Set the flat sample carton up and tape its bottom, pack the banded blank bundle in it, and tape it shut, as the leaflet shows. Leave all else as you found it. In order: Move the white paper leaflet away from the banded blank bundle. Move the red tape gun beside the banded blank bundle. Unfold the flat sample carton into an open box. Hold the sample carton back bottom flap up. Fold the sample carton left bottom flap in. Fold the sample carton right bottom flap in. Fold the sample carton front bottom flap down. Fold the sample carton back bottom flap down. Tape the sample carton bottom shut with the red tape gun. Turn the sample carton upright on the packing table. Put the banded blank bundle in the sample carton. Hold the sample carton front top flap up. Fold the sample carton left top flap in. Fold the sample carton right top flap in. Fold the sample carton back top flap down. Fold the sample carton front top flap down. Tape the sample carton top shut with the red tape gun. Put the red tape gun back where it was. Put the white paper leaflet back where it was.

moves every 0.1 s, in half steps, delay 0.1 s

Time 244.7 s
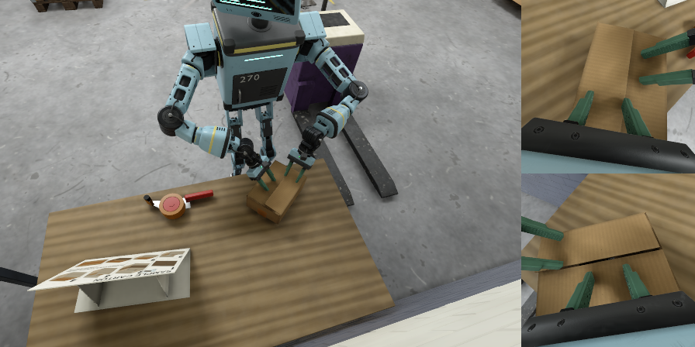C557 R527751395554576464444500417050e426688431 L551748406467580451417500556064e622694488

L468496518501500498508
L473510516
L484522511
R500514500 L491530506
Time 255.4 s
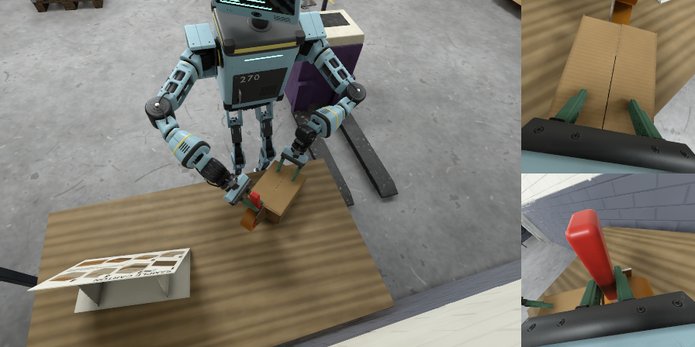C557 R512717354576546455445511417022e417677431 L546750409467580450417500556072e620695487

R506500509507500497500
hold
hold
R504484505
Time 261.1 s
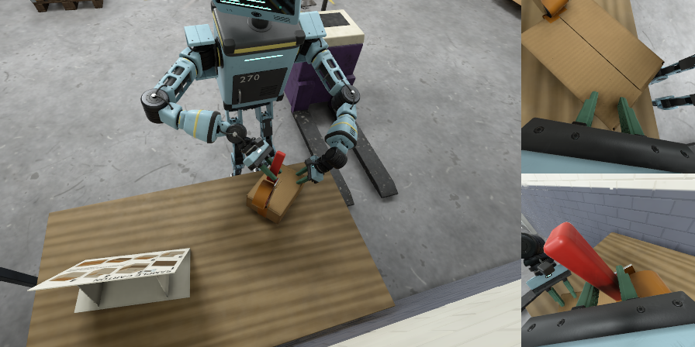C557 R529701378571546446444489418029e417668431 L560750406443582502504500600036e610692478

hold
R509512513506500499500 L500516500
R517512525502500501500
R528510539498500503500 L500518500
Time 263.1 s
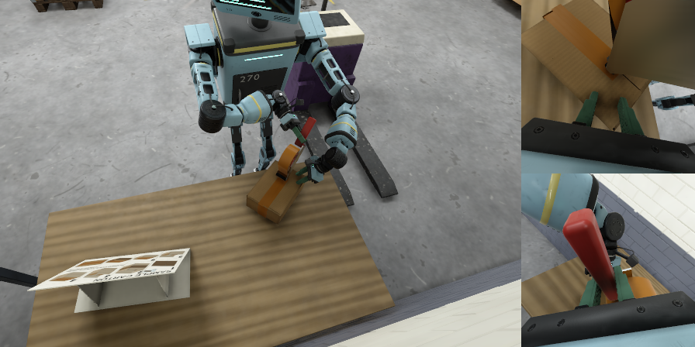C557 R563710429556532424458431441022e471677429 L560750406443582502504500600036e610692478

R538530557491500511500
R536526551492500509500
R532522544493500507500
R525520535497500505500
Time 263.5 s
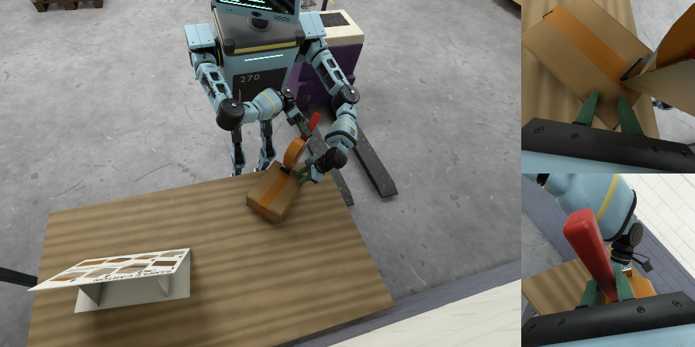C557 R571714440553528420464422449022e486680435 L560750406443582502504500600036e610693478

R521516530498500503500
R517516525499500502500
R517516522
R518516523503500499500e524508518
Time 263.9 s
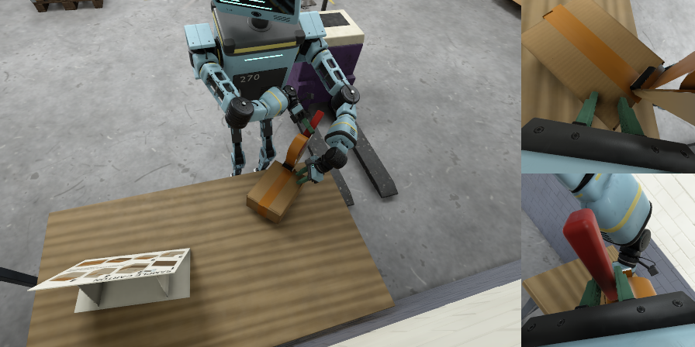C557 R575716447552526419467418453022e493682440 L560750406443582502504500600036e610692478

R517516522
R510520514
R502524501
R488522481
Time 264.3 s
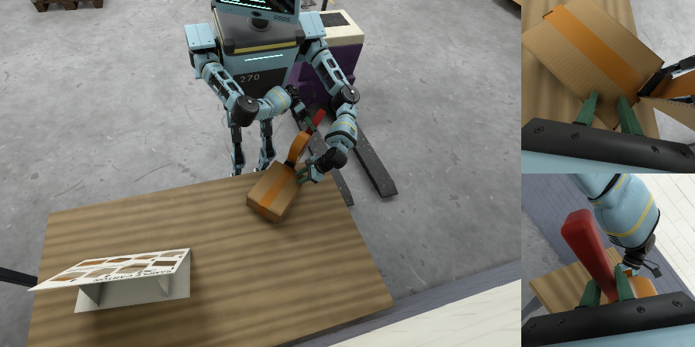C557 R578718450553524418468417454023e497683443 L560750406443582502504500600036e610692478

R479518466
R485512472
hold
hold
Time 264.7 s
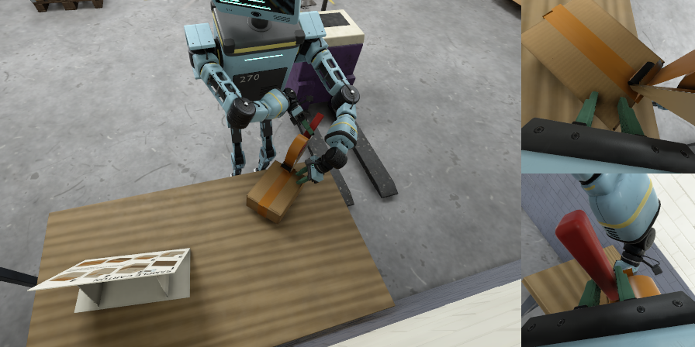C557 R575720446552525418468417454024e493683440 L560750406443582502504500600036e610693478

hold
R497508493
R495508490
R494510487
R496512488
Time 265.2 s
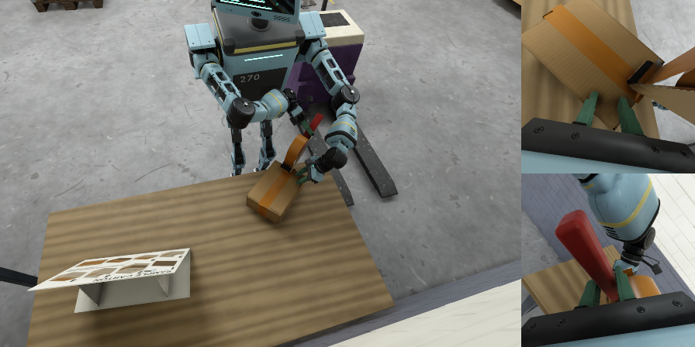C557 R574720445552525418468417454024e492683439 L560750406443582502504500600036e610693478

R496522491
R499534494
R499540497e496520502
R499536494512500496500
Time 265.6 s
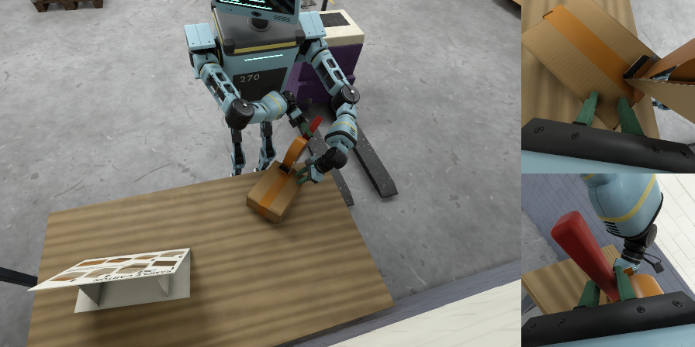C557 R574724444552525418468417455026e492685440 L560750406443582502504500600036e610693478

R491512485522500488500
R482488472533502481500
R477478465538502477500
R477478462538502477500
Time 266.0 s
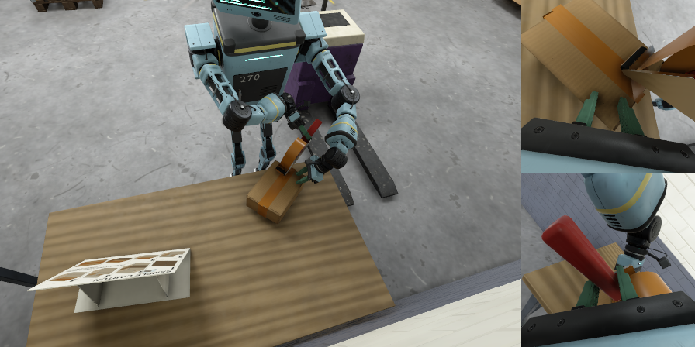C557 R571723441554530421464424446029e485684435 L560750406443582502504500600036e610693478

R475480461538500477500e426496468
R477484465537500478500e428496471
R485494474528502482500
hold
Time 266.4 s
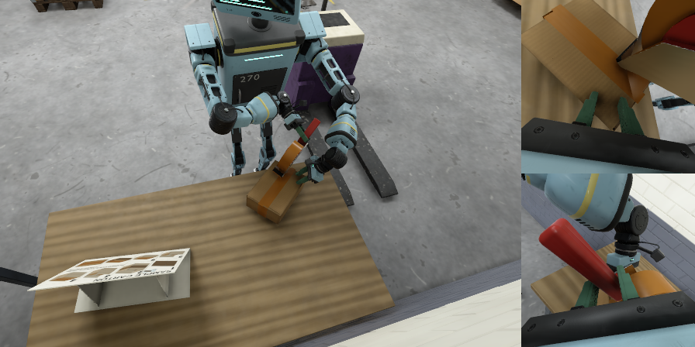C557 R567717434558537427456440434031e473682430 L560750406443582502504500600036e610693478

hold
R499512497
hold
R497512493514500492500
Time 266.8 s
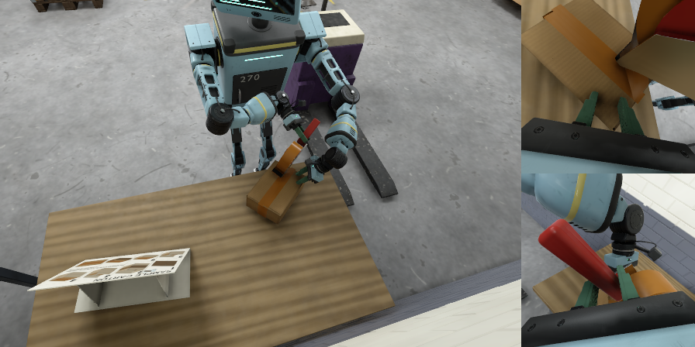C557 R566717434558537427455441434031e473682430 L560750406443582502504500600036e610693478

R495510490
R493510489
R495510490514502492500
R496512491
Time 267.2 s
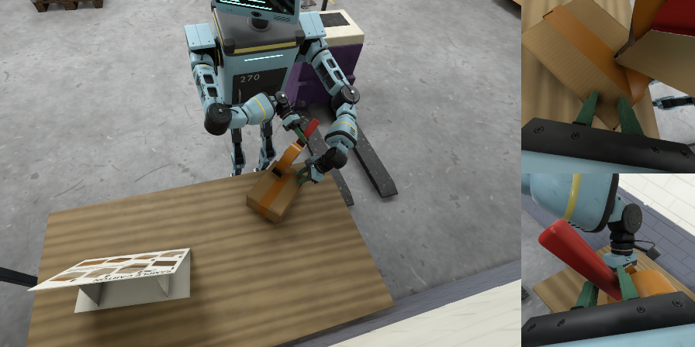C557 R565716432558538428454442433031e471682429 L560750406443582502504500600036e610693478

hold
R499514494511500493500
hold
hold
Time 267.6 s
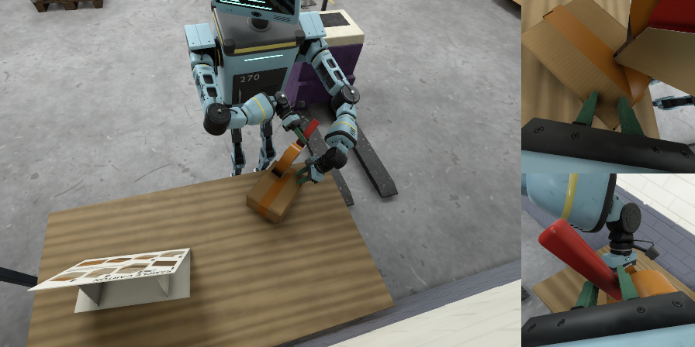C557 R565716432558538428454442432031e470682429 L560750406443582502504500600036e610693478

R497512493
R495512490514500492500
R494512487
R495512490514502492500
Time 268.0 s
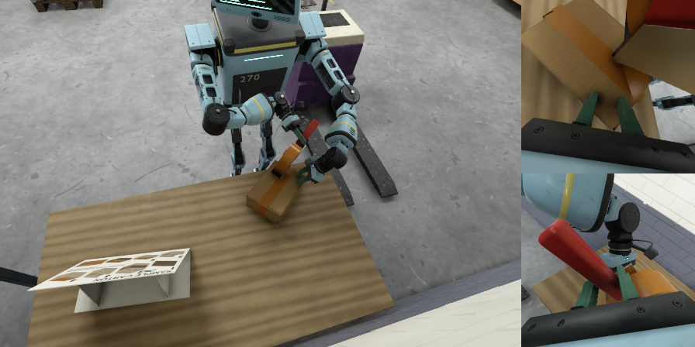C557 R565716431559538429455443432031e469682429 L560750406443582502504500600036e610693478

R495512492513502491500
hold
hold
hold
R499512494503500499500
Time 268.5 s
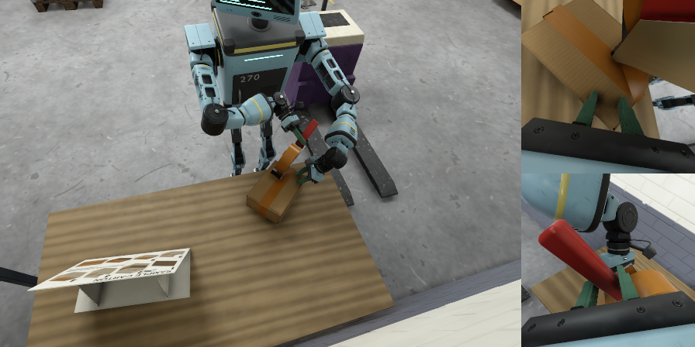C557 R564716430559538429454443432031e468682429 L560750406443582502504500600036e610693478

R499510494494500506500
R498502492487502509500
R497498493483502513500e519482503
R499496494481500512500
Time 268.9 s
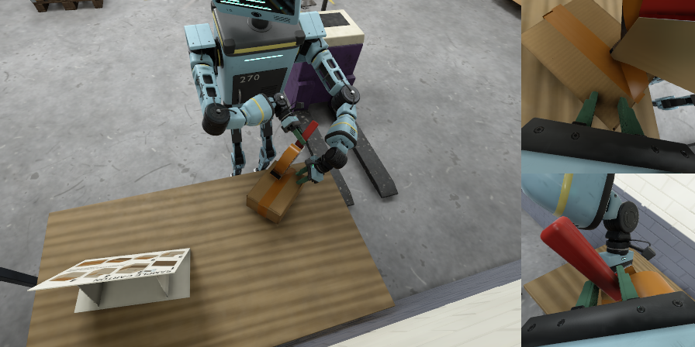C557 R564716430556535425457435437028e471680429 L560750406443582502504500600036e610693478

R500496496481500512500
R500498496482500514500
R500496496483500513500
R499490497489500507500
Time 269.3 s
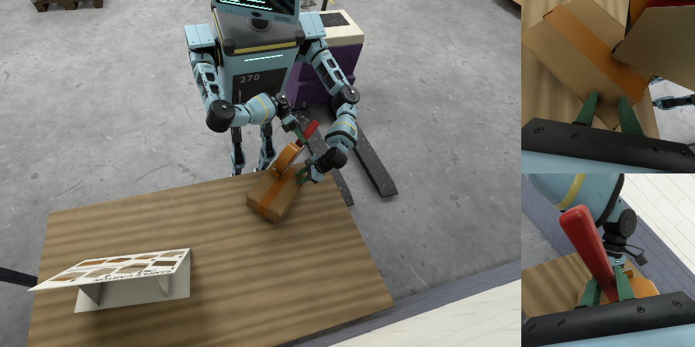C557 R563715429553529420466421449022e476676430 L560750406443582502504500600036e610693478

R499484497
R499484497
hold
hold
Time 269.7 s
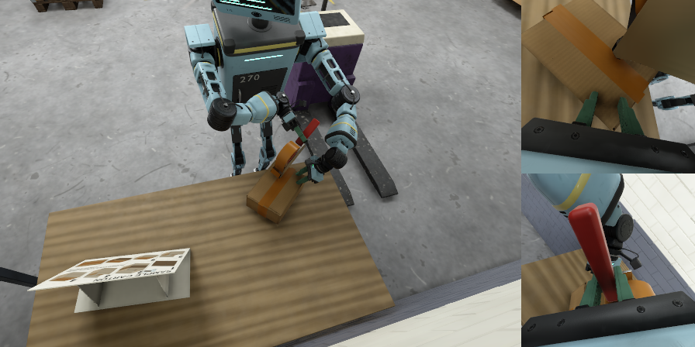C557 R563712429552527419467420451022e475675430 L560750406443582502504500600036e610693478

hold
R501502498498500503500
R496496495499500502500
R474472488506494490500e453478485
R450446482514486478500e404468473
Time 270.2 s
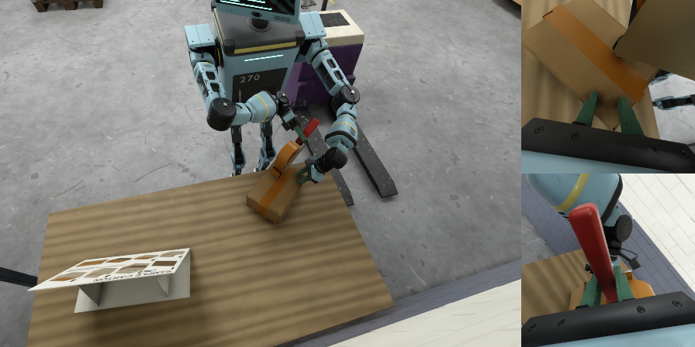C557 R561710429555528421465422448022e471674428 L560750406443582502504500600036e610692478

R435434480516484475500e377466474
R430440480517484477500e370472485
R428468476516488493500e378470494
R421506472518494513500e389468503
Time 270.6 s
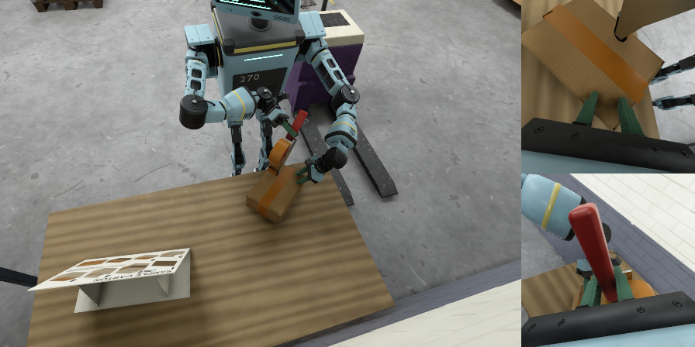C557 R546699425567529432461435434022e444667425 L560750406443582502504500600036e610693478

R414528467516496527500e399464514
R411540465516498531500e405462520
R408548466516498534500e411464525
R408546466518498535500e418466529
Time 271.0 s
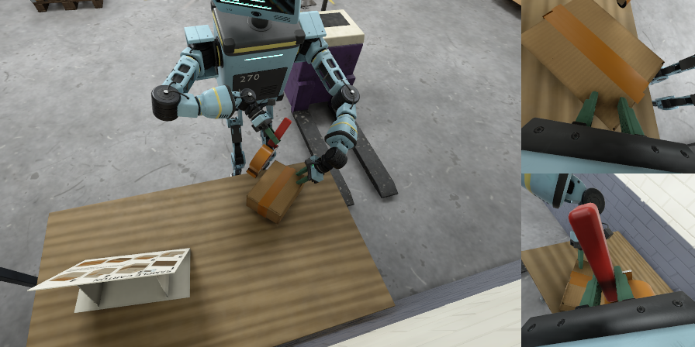C557 R527706418560551439476439425022e423660429 L560750406443582502504500600036e610692478

R410544467518498535500e427468530
R407544467516498534500e438470532
R405544466515498536500e445472531
R405542466517498537500e453476530
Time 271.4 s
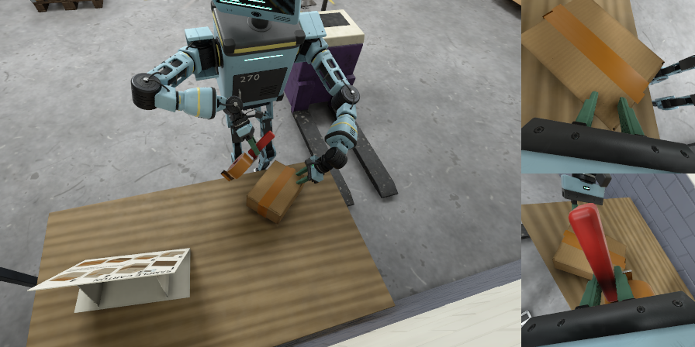C557 R507716412546572448491446416022e408654436 L560750406443582502504500600036e610692478

R407542467518498535500e462480526
R406542469518498535500e467488522
R406540469518496535500e474492519
R406538469517496537500e477508514
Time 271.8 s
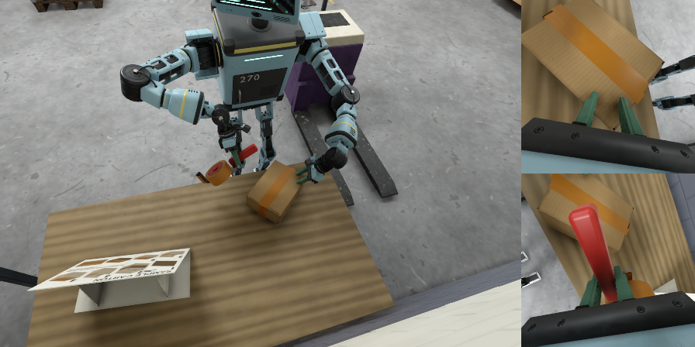C557 R486725405527588461505459409022e400651441 L560750406443582502504500600036e610693478

R407538467515498536500e482514510
R406540469518498535500
R404538468518498535500e493516503
R404540468517496537500
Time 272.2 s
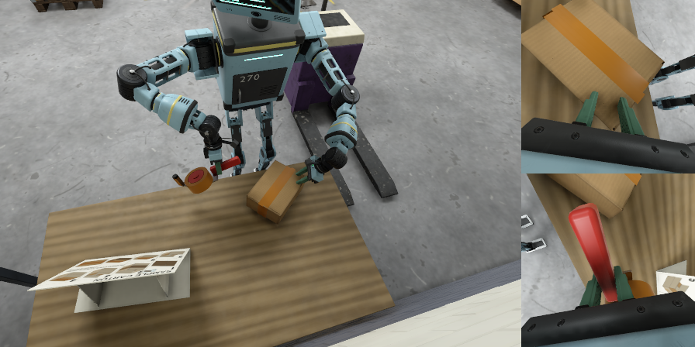C557 R465734399505597475515474404022e397655443 L560750406443582502504500600036e610692478

R403538467517496537500
R407534467516498534500
R412538471516498534500e513524487
R418544472516498534500
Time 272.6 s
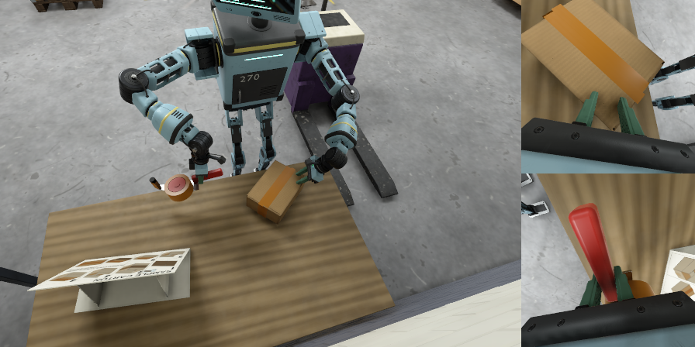C557 R445742393481598488521492403022e398659442 L560750406443582502504500600036e610692478

R438560478512498526500
R461574483505498515500
R482594491500500507500e520554487
R496600495e523558486
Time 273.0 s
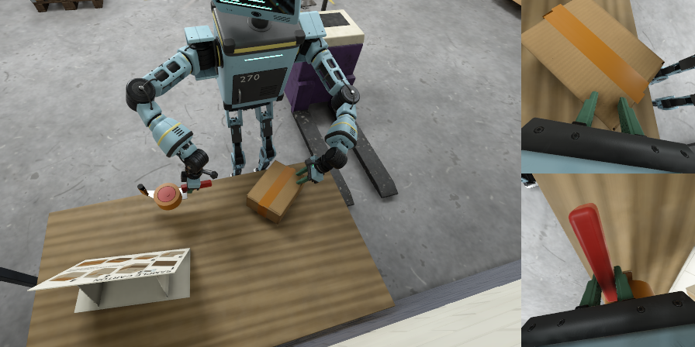C557 R435758390470595495522502403022e403667438 L560750406443582502504500600036e610692478

R501584498e525546487
R504562498e521532489
R504542498e517520492
R502538501502500501510
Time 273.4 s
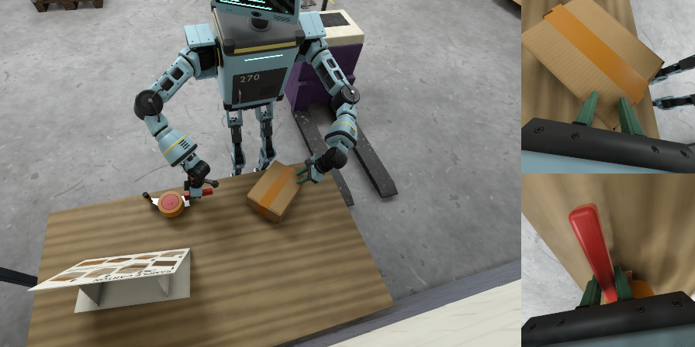C557 R435774390470595494522501403022e407675436 L560750406443582502504500600036e610693478

R499518497500500500506
R501506498
hold
R501502498499500502528
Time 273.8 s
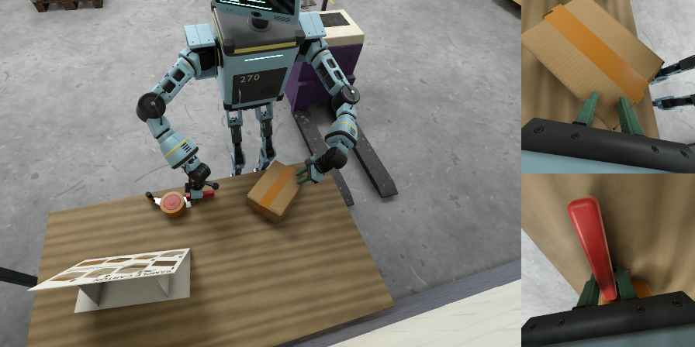C557 R434776390470595494522501403028e408677436 L560750406443582502504500600036e610693478

hold
hold
R501502498
hold
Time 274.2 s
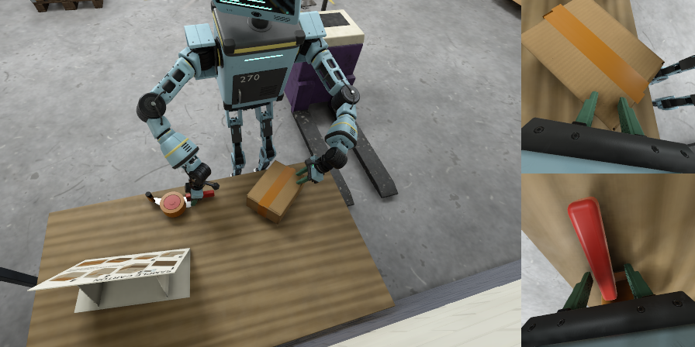C557 R434776390470595494522501403056e408677436 L560750406443582502504500600036e610693478

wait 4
R499500497
hold
hold
hold
R500502500499502509500
R502502501495506518500
R503502502493508522500
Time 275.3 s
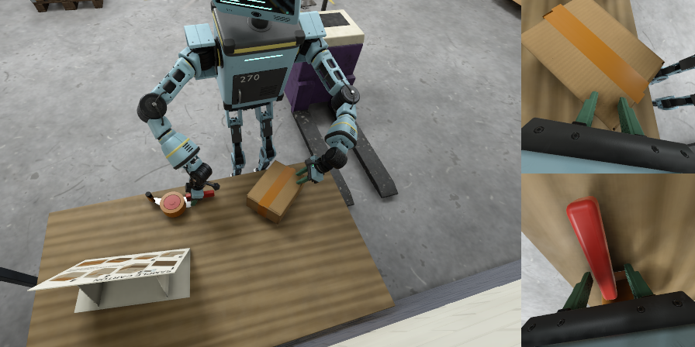C557 R435776390463593493520501402056e411677434 L560750406443582502504500600036e610693478

R502500501493506522500
R500500500496504514500
hold
hold
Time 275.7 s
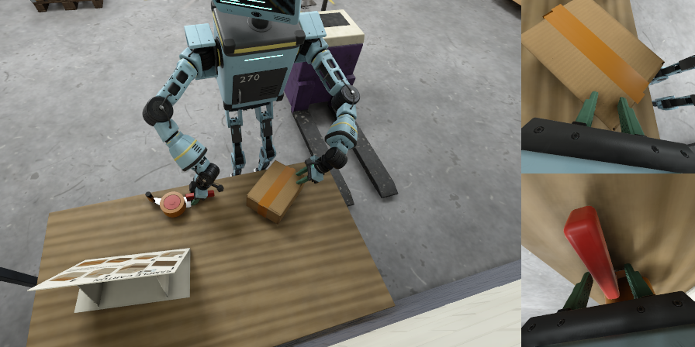C557 R435776391454588492517499401056e415678433 L560750406443582502504500600036e610693478

R501502498500500500460
R501502498500500500460
R501502498500500500460
R499502497500500500464
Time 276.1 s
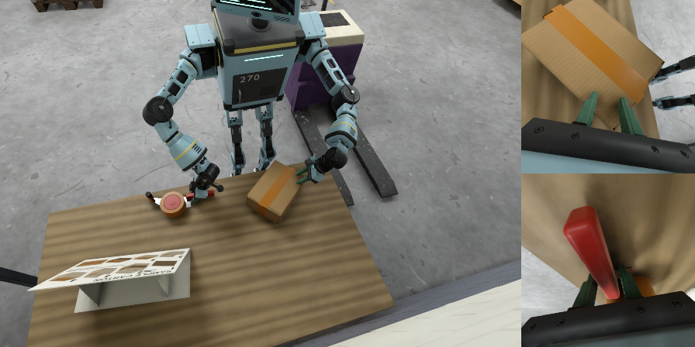C557 R435776391454588491517499401022e415678433 L560750406443582502504500600036e610693478

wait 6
R498502499
hold
hold
hold
R500474500
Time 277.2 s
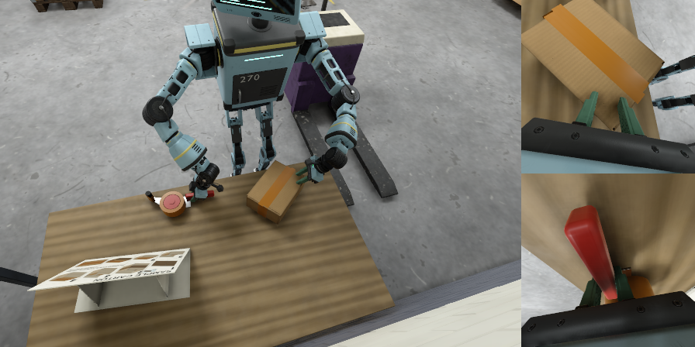C557 R435776391454588491517499401022e414678433 L560750406443582502504500600036e610693478

R501446498
R509434489499502494500
R524440484499506487500
R539448475497510479500
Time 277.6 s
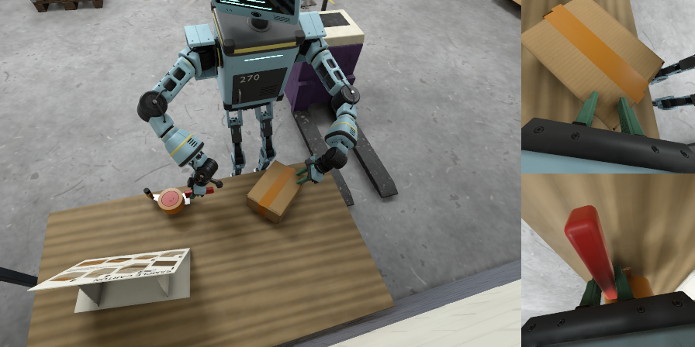C557 R437764390460591492515498401022e409672434 L560750406443582502504500600036e610693478

R550458470495514473500
R555460466496516469500
R556460467496514469500
R556458467494514468500
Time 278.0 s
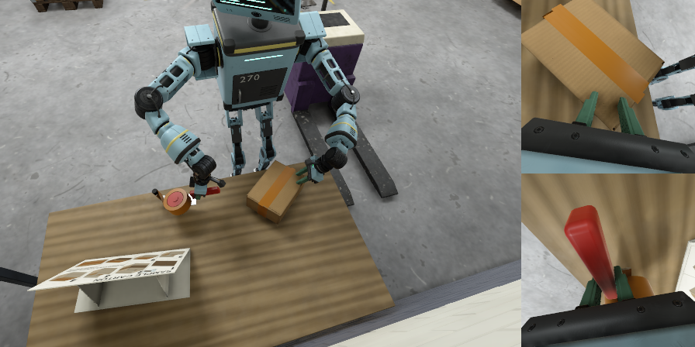C557 R448755383481598493503493400022e408670435 L560750406443582502504500600036e610693478

R556458467494514468500
R555458466496516469500
R555458466496516469500
R555458466493514470500
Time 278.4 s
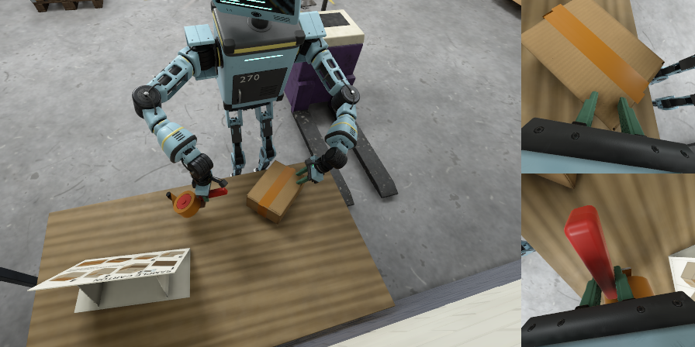C557 R460746376506599490489491401022e407669435 L560750406443582502504500600036e610693478

R555458466493514470500
R555456466496516469500e507494497
R556454464497516467500e508494495
R556452464494514468500e508498495
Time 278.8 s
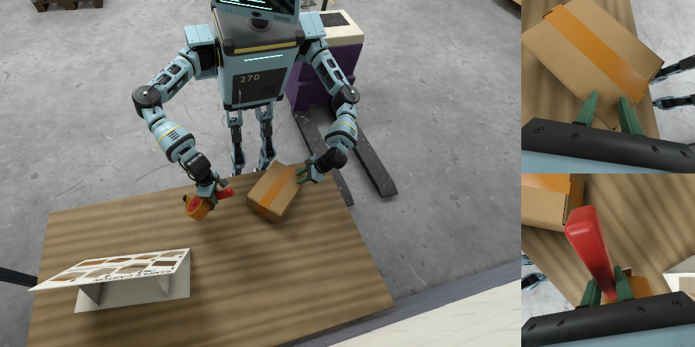C557 R472736369529594484476492403022e408669435 L560750406443582502504500600036e610692478

R555456466494514468500e508504495
R556454464494516468500e507504497
R553456465496516469500e510506495
R553456465496514469500e514508492
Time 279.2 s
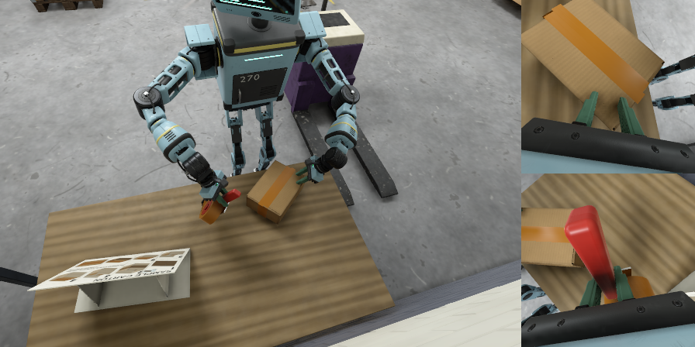C557 R484727362549584477463496407022e410670434 L560750406443582502504500600036e610693478

R551452464495514466500e513506494
R552454466495516466500
R551452464496516469500
R553452465496516469500
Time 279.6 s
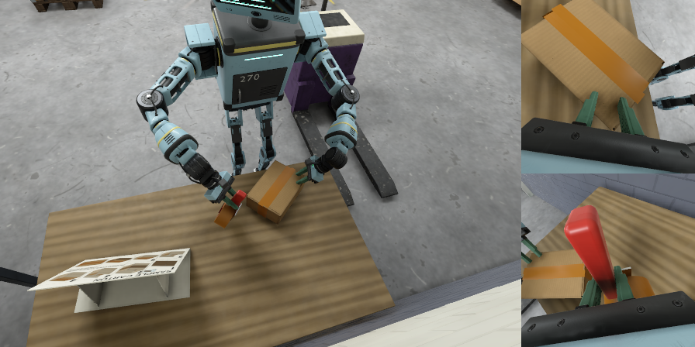C557 R495716354566568467453503412022e413672433 L560750406443582502504500600036e609692478

R551454464495516466500
R551452464495514466500
R546454465496514469500
R527472479497508482500
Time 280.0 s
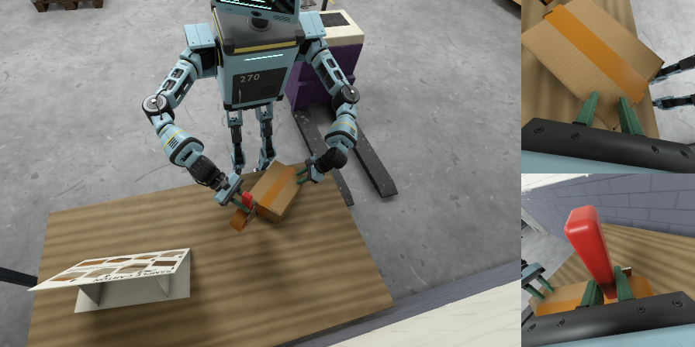C557 R506706346576549457445513417022e418676431 L560750406443582502504500600036e610692478

R507494493
R499500497
R501500498500500500500
R502506501
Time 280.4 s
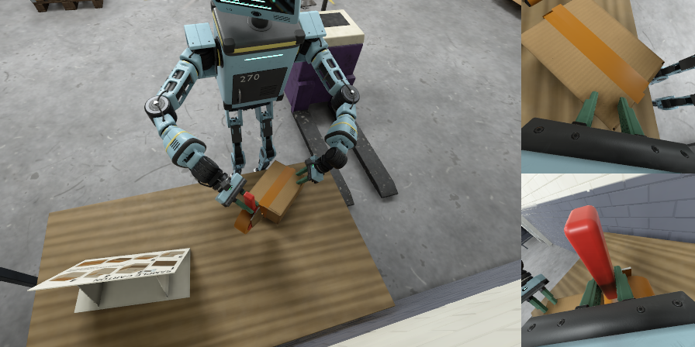C557 R507705346577547456445514418022e419676431 L560750406443582502504500600036e610692478

R510542514e496512502
R517574525e495524504
R520564529
R517526525
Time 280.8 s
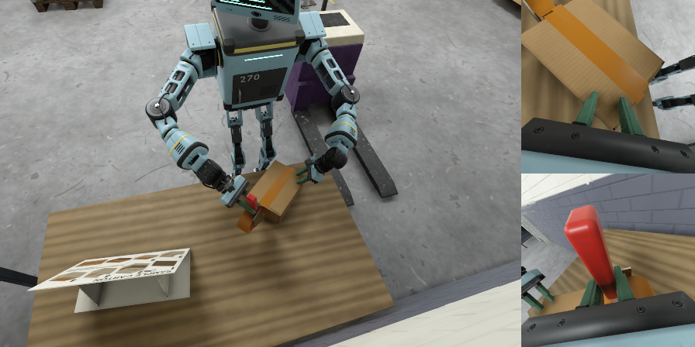C557 R510717350577546456445514418022e418680432 L560750406443582502504500600036e610693478

R517504522
R517504522
R510502514
R506504509
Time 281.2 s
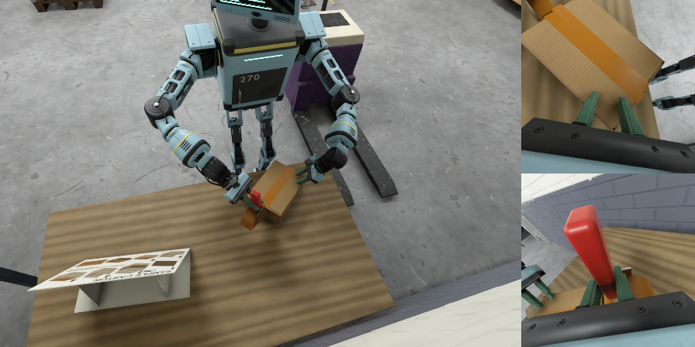C557 R513717354576546455445511417022e417678432 L560750406443582502504500600036e610692478

hold
hold
hold
R505484503
R505466503
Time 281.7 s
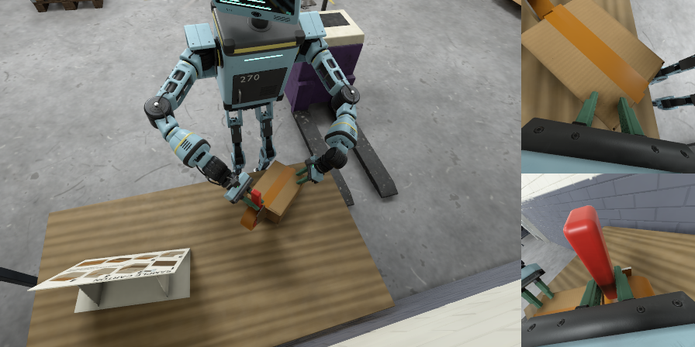C557 R513717354576547455445510417022e417678432 L560750406443582502504500600036e610692478

R503456502
R502462504
R503468502
R504472500e498482499
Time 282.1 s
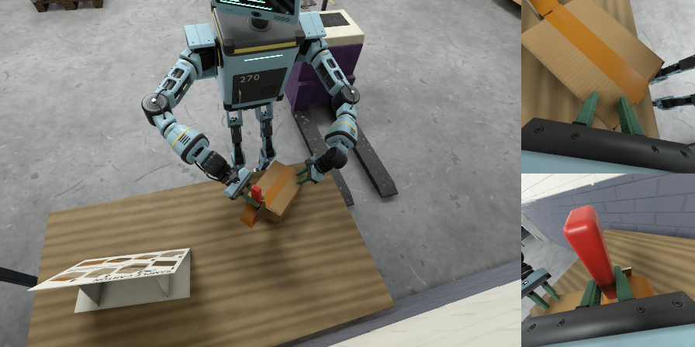C557 R512708354576547455445511417022e416674432 L560750406443582502504500600036e610692478

R507474504504500498500e498480499
R510478511
R509488513503500499500
R509496515500500500500
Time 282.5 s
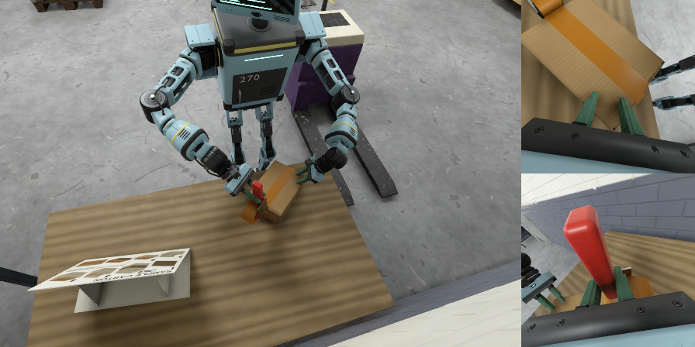C557 R514703356576546455445511418022e415670431 L560750406443582502504500600036e610693478

R509502515
R512504515502500501500
R507508507
hold
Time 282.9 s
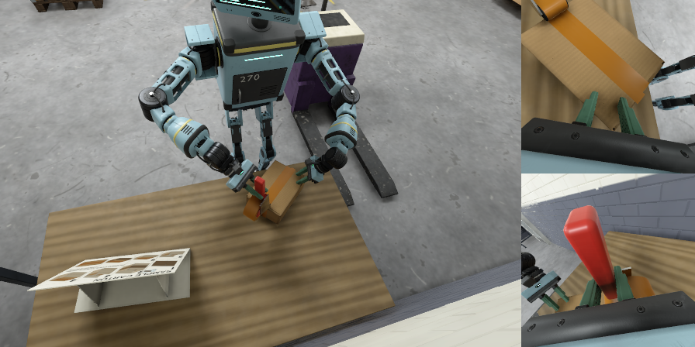C557 R516703359576546455444511418022e415668431 L560750406443582502504500600036e610693478

hold
R506506506498500503500
R513506517494500506500
R520506532491500506500
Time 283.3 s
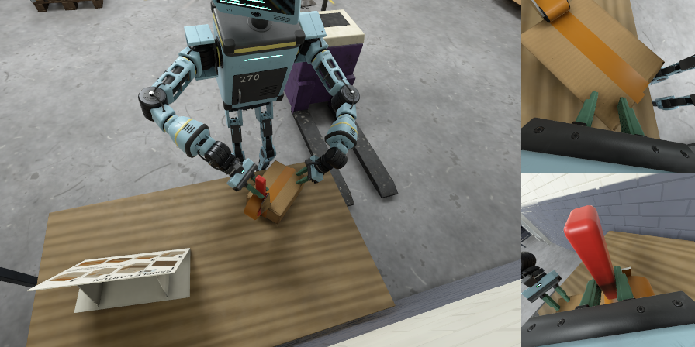C557 R517703361576546454444510418022e415666431 L560750406443582502504500600036e610693478

R528506541490500508500
R533506549489500510500
R536506551488500511500
R536506551487500509500
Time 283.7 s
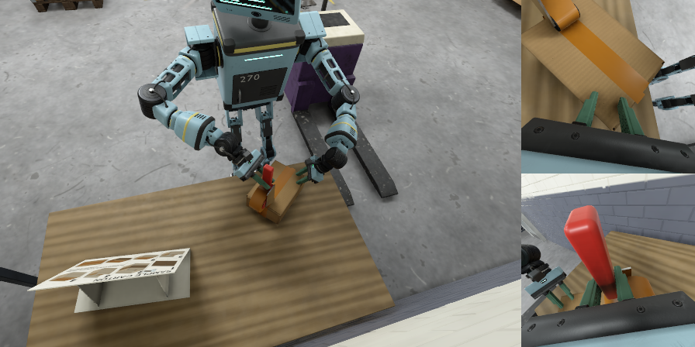C557 R524702371573547450444500417022e416665431 L560750406443582502504500600036e610693478

R536506548487500509500
R525506532
R512508515
R503508499499500502500
